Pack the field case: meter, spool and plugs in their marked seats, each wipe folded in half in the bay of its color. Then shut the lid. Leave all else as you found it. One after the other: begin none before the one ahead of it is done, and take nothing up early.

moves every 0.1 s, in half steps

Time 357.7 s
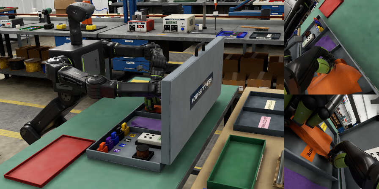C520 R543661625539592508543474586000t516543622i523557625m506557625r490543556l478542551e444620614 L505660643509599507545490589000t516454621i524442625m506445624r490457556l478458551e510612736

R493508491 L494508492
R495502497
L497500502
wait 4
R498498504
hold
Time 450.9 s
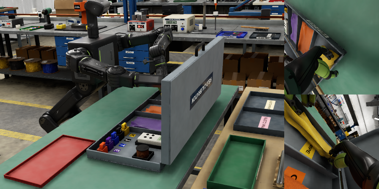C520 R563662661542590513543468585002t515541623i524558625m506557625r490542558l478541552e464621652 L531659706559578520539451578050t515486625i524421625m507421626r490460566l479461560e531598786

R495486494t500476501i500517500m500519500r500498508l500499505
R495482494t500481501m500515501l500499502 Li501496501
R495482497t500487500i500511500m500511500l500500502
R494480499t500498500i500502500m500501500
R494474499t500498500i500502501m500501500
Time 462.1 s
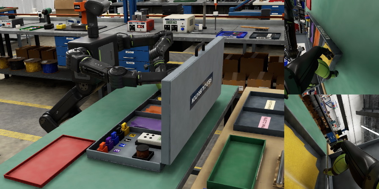C520 R576653674560579512538458582075t515502624i523592625m506592625r490540566l479539559e465622655 L530661710559580485545484588050t515486625i524421626m507421626r490460566l479461560e534608809

R513514497
R506506498
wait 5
R497498500
Li501496500
hold
hold
R497506500
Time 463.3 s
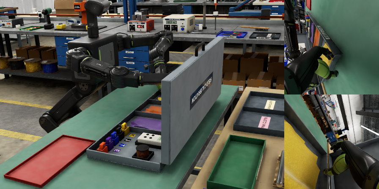C520 R577654674561579512538458582075t515502624i523592625m506592625r490540566l479539559e468623658 L530661710559580485545484588050t515486625i524420625m507421626r490460566l479461560e534608809

R499514498 Li502496500
R500518500
R498516501
R497510502
R497506500
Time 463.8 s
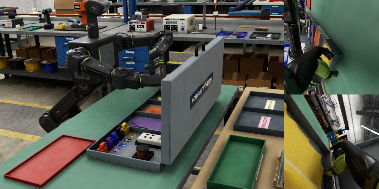C520 R577659674561579512538458582075t515502624i523592625m506592625r490540566l479539559e468625659 L530661710559580485545484588050t515486625i524420625m507421626r490460566l479461560e534608809

R497504500
R498504501
R500502503
R499502506 Li501497500
R500502510
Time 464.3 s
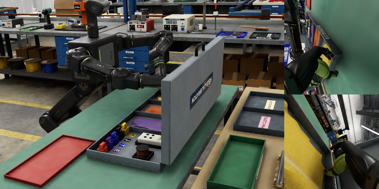C520 R578659674561579512538458582075t514502624i523592625m506592625r490540566l479539559e468626659 L530661710559580485545484588050t515486625i524420625m507421626r490460566l479461560e534608809

R503502513
R504500518t502500500
R506500521t503500500
R506500521
R505500519t504500501
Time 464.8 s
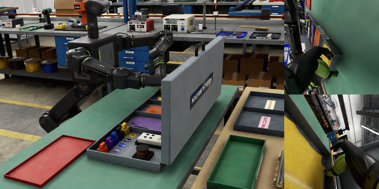C520 R579660678561579512538458582075t513502624i523592625m506592625r490540566l479539559e470626661 L530661710559580485545483588050t515486625i524420625m507421626r490460566l479461560e534608809

R504500518 Li502497501
R505502519
R505502519t504501500
R504502518t505501500
R502502512
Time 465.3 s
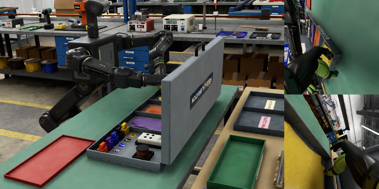C520 R581659682561579512538458582075t514502624i523592625m506592625r490540566l479539559e471625663 L530661710559580485545484588050t515486625i524421626m507421626r490460566l479461560e534608809

hold
Rt505500500
R498502501
hold
Rt505500500
Li501497500
R499502506
R499502508t505500501
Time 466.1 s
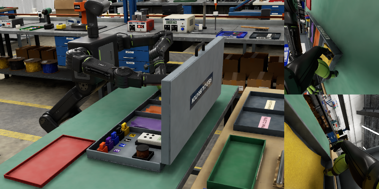C520 R581659683561579512538458582075t515502624i523592625m506592625r490540566l479539559e471625663 L530661710559580485545484588050t515486625i524421625m507421626r490460566l479461560e534608809

R498502514
R500502516t506501501
R498502517
R499502518
R499502518
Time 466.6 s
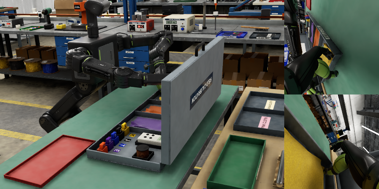C520 R582659686561579511538458582075t515502625i523592625m506592625r490540566l479539559e471626663 L530661710559580485545484588050t515486625i524421625m507421626r490460566l479461560e534608809

R498502517
R497502510
R498502504t504500499
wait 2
Rt503500500
R497500502 L498502501i502498500
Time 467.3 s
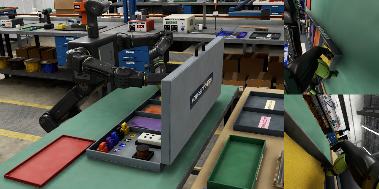C520 R582659689561579512538458582075t516502624i523592625m506592625r490540566l479539559e471626663 L530661710559580485545484588050t515486625i524421625m507421626r490460566l479461560e534608809

R497494502 L498494501
R497488500t502501500i500499500m500499500 L500482500
R496476498 L500474500
R495468497t498503500 L499472498i499501500
R495466497t497501500i500499500m500499500 L497472500
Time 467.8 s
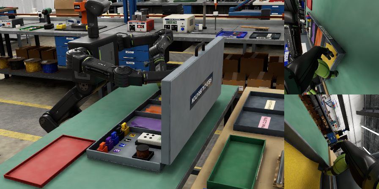C520 R582655688561579512538458582072t518504624i523591625m506591625r490540566l479539559e471624662 L530657710559580486545483588051t515486625i525419625m507421626r490460566l479461560e534605809

R495470497t497503500i500496500m500496500 L500472500i498502500
R490474487t498506500i500497500m500497500 L509474498i499501500
R484482477501500502500i500496500m500496500 L520478497
R478492466504500502500t500505500i500495500m500495500 L531482494
R474498457t500505500i500490500m500490500 L539486492
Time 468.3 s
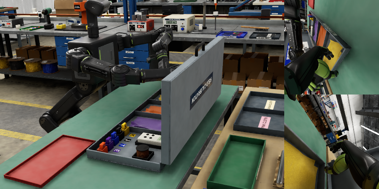C520 R578650682560579513539457582060t515510624i523585625m506585625r490540566l479539559e468621658 L536651709559580486545483588050t515486625i524420625m507421626r490460566l479461560e534602809

R471502451504500502500t500505500i500495500m500495500 L547490488
R470502452504500502500t500510500i500491500m500491500 L552492485498500501500e500498490
R469502451504500502500t500504500i500495500m500495500 L557496478e500500484
R469502451504500502500t500508500i500490500m500490500 L560500473500500503500
R470502450504500502500t500502500i500498500m500499500 L562502469498500504500
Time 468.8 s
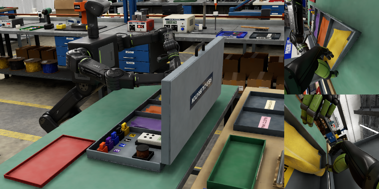C520 R571651670559579516539455580041t515518624i523574625m506574625r490540566l479539559e462623651 L549650704557581486545483588050t515486625i524420625m507421626r490460566l479461560e534602806

R470504452504500502500t500511499i500495499m500496499r500500498l500500498 L564504467497500505500
R475504461t500503500i500495500m500495500r501500500l500499500 L564504467
R482502474503500500500t500503500i500496500m500496500r500500501l500500501 L564504467498498504500
R490498487t500502501i500497501m500496501r500500501l500500501 L564504467498498504500
Ri500497500m500497500 L565504469498500504500
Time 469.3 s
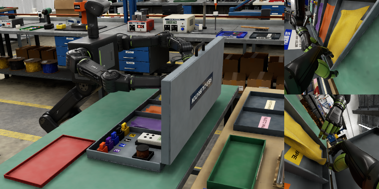C520 R566653661558579518540453579027t515526624i523567626m506568625r490540566l479539560e458624647 L569652694553583485545487588050t515486625i524420625m507421626r490460566l479461560e534608794

Rt500501500i500499500m500499500 L564502467497500502500
Rt500510497i500494498m500494498r500500498l500500499 L559504468497500502500
R497498502t500501500i500499500m500499500r500501500l501500500 L536502481498500501500e490506452
Rr500500501
Ri500502501r500500501l500500501 L500494503
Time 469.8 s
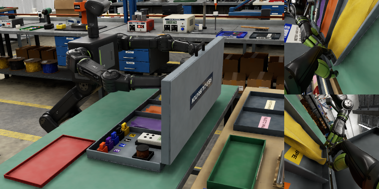C520 R566653661558579518540453579021t515529624i523565625m506565625r490540566l479539559e458624647 L579653688551584484545489588050t515486625i524420625m507421626r490460566l479461560e532610782

hold
hold
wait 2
R500496503
hold
hold
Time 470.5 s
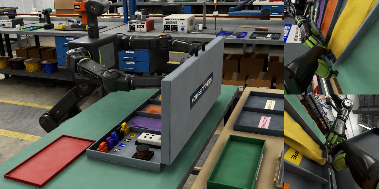C520 R566653661558579518540453579022t515528625i523565625m506565625r490540566l478539560e458624648 L579653688551584484545489589050t515486625i524420625m507421626r490460566l479461560e532611782

R497498502
hold
L503504498
R496500508498500501500 L510516490500498503500
R494500512 L514526486501498504500
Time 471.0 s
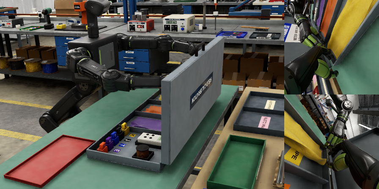C520 R566653662558580517540454579022t515528625i523565625m506565625r490540566l478539560e458624647 L580655687551585484545490589050t515486625i524420625m507421626r490460566l479461560e531612780

R492502516498500501500 L514526486502500503500
R491502517497498502500 L511522488502500503500
R489502519498498504500 L506516495
R492500516 L506514501
R496502514498500501500 L507514502
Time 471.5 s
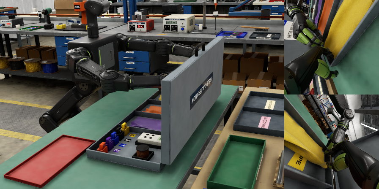C520 R564654666556581517540456580022t515528625i523565625m506565625r490540566l478539560e456624646 L582661684548586485546490588050t515486625i524420625m507422625r490460566l479461560e528615771

R497506510 L506512501m499498500
R499510506 Lm498498501
R500516503 L505504503
R502520503 Lm498497501
R502520503 Lm498497501
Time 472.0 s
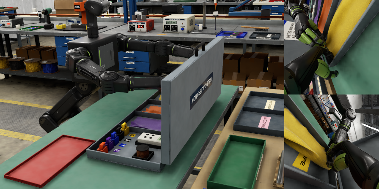C520 R564658667556581516540456580022t515528625i523565625m506565625r490540566l478539560e456626646 L582662684548586485546490588049t515486625i523421625m507422624r490460566l479461560e527616771

R501518502
R500514500 Lm497496502
R498512501
R498508501 Li501500500
R499504498498500501500 Lm497495502
